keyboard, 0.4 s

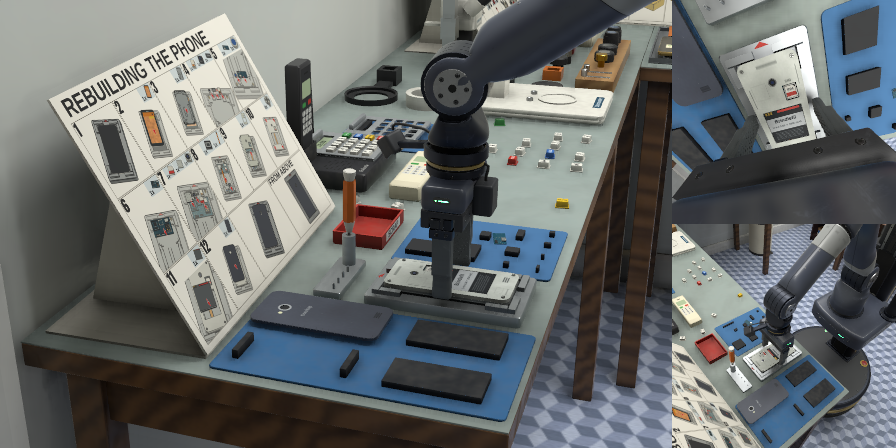R 124 507 1046, 0 100 0, 35 0 94, 78. Base. Camera 537, -1 39 92, 100 2 0

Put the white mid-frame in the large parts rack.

> a1 f1 x14
